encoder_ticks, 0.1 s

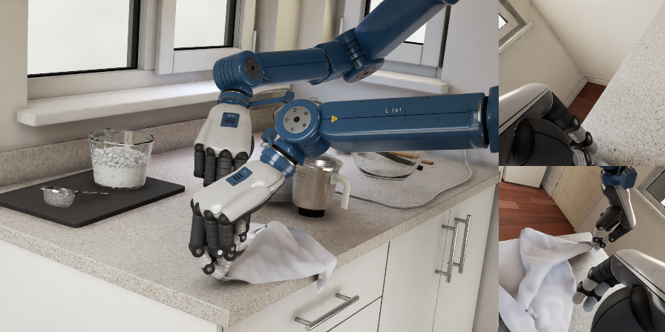R joints -39 43 31 115 73 -60 -39, 415 -569 70, -1 -1 -100, 87 49 -2, 46, tips 21 33 176, 34 100 178, 9 100 178, -14 57 94, -30 56 85. L joints 58 -18 -94 56 29 -55 62, 645 -428 37, -3 -5 -100, -87 50 0, 0, tips 21 -59 177, 34 -69 178, 9 -70 178, -14 -61 79, -31 -60 72. Torso joints 621. Camera 1674 309 532, -81 -54 -24, -57 82 8
1603,2543,2403,3351,2874,1369,1609,46,21,33,176,34,100,178,9,100,178,-14,57,94,-30,56,85,2703,1841,981,2686,2377,1427,2757,0,21,-59,177,34,-69,178,9,-70,178,-14,-61,79,-31,-60,72,621

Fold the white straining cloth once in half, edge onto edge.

1630,2563,2356,3325,2915,1367,1533,46,22,33,176,34,100,178,9,100,178,-14,57,94,-30,56,85,2703,1841,981,2686,2378,1427,2756,0,22,-70,173,33,-65,176,8,-65,175,-14,-62,79,-31,-60,72,621
